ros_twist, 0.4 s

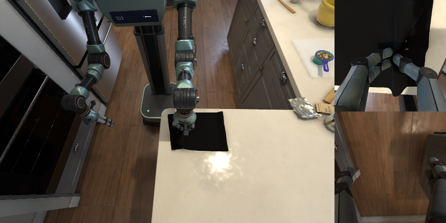R 544 -238 828, 0 0 -100, 0 100 0, 126, tips 0 -75 146, 12 74 147, -12 74 147. L 601 249 939, 4 1 -100, 3 -100 -1, 0, tips 0 13 146, 12 -3 147, -12 -5 147. Camera 859 242 1586, -47 -11 -88, -6 99 -9

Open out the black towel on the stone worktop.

right_twist: {linear: {x: 0.000, y: 0.000, z: 0.000}, angular: {x: 0.00, y: 0.00, z: 0.00}}
right_gripper: {position: 0.126}
right_thumb: {thumb_x: 0.000, thumb_y: 0.000, thumb_z: 0.000}
right_index: {index_x: 0.000, index_y: 0.000, index_z: 0.000}
right_middle: {middle_x: 0.000, middle_y: 0.000, middle_z: 0.000}
left_twist: {linear: {x: 0.001, y: -0.001, z: -0.004}, angular: {x: 0.00, y: 0.01, z: 0.00}}
left_gripper: {position: 0.000}
left_thumb: {thumb_x: 0.000, thumb_y: 0.000, thumb_z: 0.000}
left_index: {index_x: 0.000, index_y: 0.000, index_z: 0.000}
left_middle: {middle_x: 0.000, middle_y: 0.000, middle_z: 0.000}
